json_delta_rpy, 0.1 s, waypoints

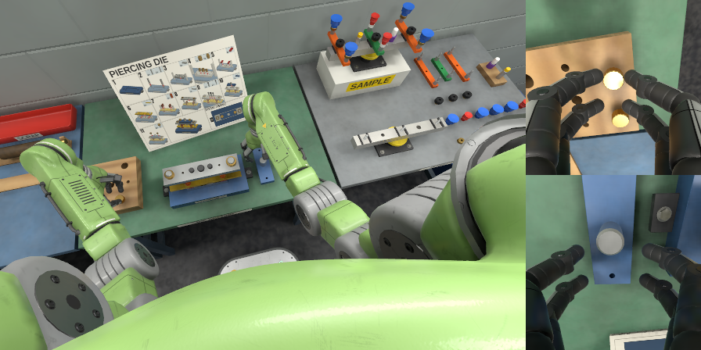R 498 -101 44, 0 0 -100, -1 100 0, 58, tips 19 -37 146, 18 37 147, -18 37 146, -18 -37 146. L 433 388 94, 0 0 -100, -98 18 0, 21, tips 18 18 146, 18 -18 147, -18 -18 146, -18 18 146. Base. Head -13 67. Camera 89 -12 834, 38 -9 -92, -23 -97 0

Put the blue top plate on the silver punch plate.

{"right": {"position": {"x": 0.5, "y": -1.3, "z": -16.6}, "rotation": {"roll": -0.4, "pitch": -0.1, "yaw": 0.2}, "thumb": {"thumb_x": 0.0, "thumb_y": 0.4, "thumb_z": 0.2}, "index": {"index_x": 0.0, "index_y": 0.3, "index_z": 0.0}, "middle": {"middle_x": 0.0, "middle_y": 0.4, "middle_z": 0.0}, "ring": {"ring_x": 0.0, "ring_y": -0.5, "ring_z": 0.0}}, "left": {"position": {"x": 0.0, "y": -0.1, "z": 0.0}, "rotation": {"roll": -0.2, "pitch": 0.1, "yaw": -0.2}, "index": {"index_x": 0.0, "index_y": -0.6, "index_z": -0.1}, "middle": {"middle_x": 0.0, "middle_y": -0.3, "middle_z": 0.1}, "ring": {"ring_x": 0.0, "ring_y": 0.3, "ring_z": 0.1}}, "base": {"forward": 0.4, "left": 0.1, "turn_left": 0.0}, "head": {"pan": 0.0, "tilt": -0.1}}
